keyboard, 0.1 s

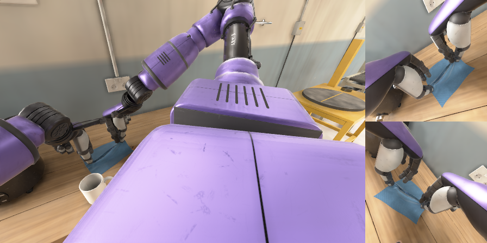R -329 530 620, -4 100 -4, -86 -2 50, 0, tips 26 73 218, 41 87 219, 11 91 220, -18 75 98, -39 74 89. L -439 533 499, 3 100 5, 60 2 -80, 34, tips 26 -51 218, 42 -112 220, 11 -110 218, -17 -71 114, -37 -69 103. Camera 1453, 1 56 83, 100 -1 0

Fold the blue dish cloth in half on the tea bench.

L> d1 f1 z8
